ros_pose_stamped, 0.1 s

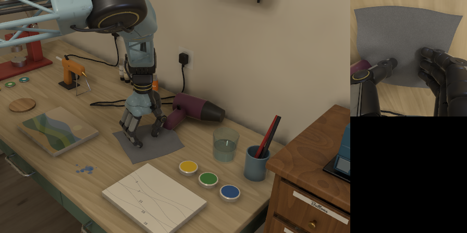R 767 -23 773, 1 0 -100, -96 28 -1, 49, tips 0 -37 175, 30 34 177, 0 36 178, -30 34 178. Camera 40 -830 1534, 62 57 -53, 69 -73 2
pose: {position: {x: 0.7666, y: -0.0226, z: 0.7735}, orientation: {x: -0.600, y: 0.800, z: -0.003, w: 0.001}}
gripper: {position: 0.0493}
thumb: {thumb_x: 0.0000, thumb_y: -0.0369, thumb_z: 0.1754}
index: {index_x: 0.0303, index_y: 0.0336, index_z: 0.1773}
middle: {middle_x: 0.0000, middle_y: 0.0357, middle_z: 0.1778}
ring: {ring_x: -0.0303, ring_y: 0.0344, ring_z: 0.1777}

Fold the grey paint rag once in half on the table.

pose: {position: {x: 0.7634, y: -0.0215, z: 0.7703}, orientation: {x: -0.599, y: 0.800, z: -0.002, w: 0.002}}
gripper: {position: 0.0522}
thumb: {thumb_x: 0.0000, thumb_y: -0.0373, thumb_z: 0.1757}
index: {index_x: 0.0303, index_y: 0.0421, index_z: 0.1795}
middle: {middle_x: 0.0000, middle_y: 0.0382, middle_z: 0.1782}
ring: {ring_x: -0.0303, ring_y: 0.0386, ring_z: 0.1788}
